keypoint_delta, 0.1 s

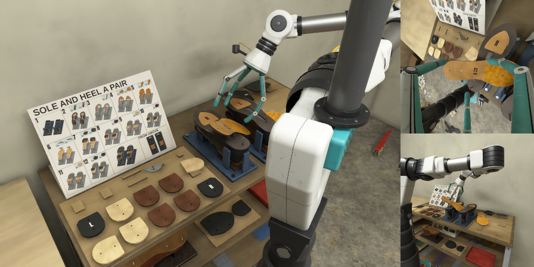R 92 599 878, -48 82 -30, 71 57 42, 116, tips 0 -65 200, 56 32 199, -56 32 199. Base. Camera 823, 0 62 78, 100 0 0

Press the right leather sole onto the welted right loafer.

R495509497497498497504503501t500500500i500500500m500500500 B500500500
